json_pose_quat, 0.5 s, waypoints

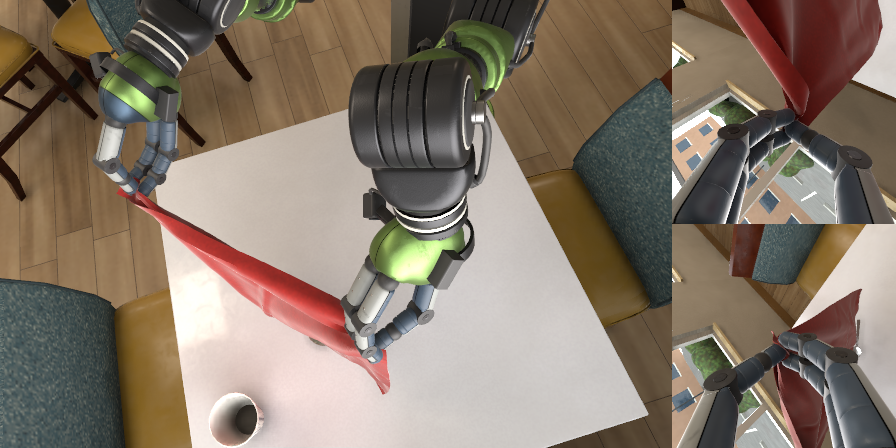R 796 -40 410, 64 -7 -77, -76 8 -64, 0, tips 0 -6 144, 12 4 146, -12 4 146. L 831 295 410, 73 -8 -67, -50 61 -62, 0, tips 0 10 143, 12 2 146, -12 1 145. Camera 886 342 879, -29 -27 -92, -48 87 -10
{"right": {"position": [0.796, -0.040, 0.410], "rotation": [0.227, -0.629, 0.698, -0.256], "gripper": 0.000, "thumb": [0.000, -0.006, 0.144], "index": [0.012, 0.004, 0.146], "middle": [-0.012, 0.004, 0.146]}, "left": {"position": [0.831, 0.295, 0.410], "rotation": [0.345, -0.390, 0.828, -0.211], "gripper": 0.000, "thumb": [0.000, 0.010, 0.143], "index": [0.012, 0.002, 0.146], "middle": [-0.012, 0.001, 0.145]}}

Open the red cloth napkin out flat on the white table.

{"right": {"thumb": [0.000, 0.022, 0.126], "index": [0.012, -0.020, 0.132], "middle": [-0.012, -0.020, 0.133]}, "left": {"thumb": [0.000, -0.016, 0.127], "index": [0.012, 0.024, 0.131], "middle": [-0.012, 0.022, 0.133]}}
